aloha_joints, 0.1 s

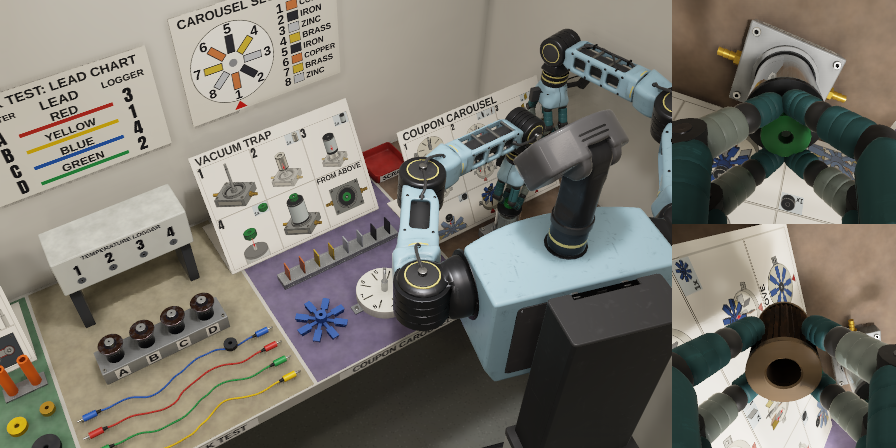R joints 106 34 -106 61 105 -90 -156, 595 -260 217, 0 1 -100, -100 -3 0, 20, tips 18 -19 130, 19 18 130, -19 19 130, -19 -19 130. L joints 88 -13 -93 57 -91 87 -163, 465 -129 127, 0 0 -100, -60 80 0, 0, tips 20 6 129, 19 -8 129, -19 -7 130, -19 8 129. Torso joints 704. Base. Camera -628 509 1315, 69 -13 -71, -24 -97 -5
[1.542, -0.222, -1.615, 1.002, -1.582, 1.521, -2.839, 0.00, 0.020, 0.006, 0.129, 0.019, -0.008, 0.129, -0.019, -0.007, 0.130, -0.019, 0.008, 0.129, 1.847, 0.593, -1.850, 1.071, 1.832, -1.570, -2.722, 0.18, 0.018, -0.019, 0.130, 0.019, 0.018, 0.130, -0.019, 0.019, 0.130, -0.019, -0.019, 0.130, 0.704, 0.000, 0.000, 0.000]

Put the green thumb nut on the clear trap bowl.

[1.541, -0.229, -1.616, 0.994, -1.581, 1.524, -2.395, 0.20, 0.019, 0.020, 0.131, 0.019, -0.020, 0.131, -0.019, -0.019, 0.131, -0.019, 0.019, 0.131, 1.848, 0.594, -1.850, 1.072, 1.832, -1.570, -2.722, 0.05, 0.018, -0.012, 0.128, 0.022, 0.007, 0.126, -0.016, 0.007, 0.126, -0.016, -0.007, 0.125, 0.704, 0.000, 0.000, 0.000]
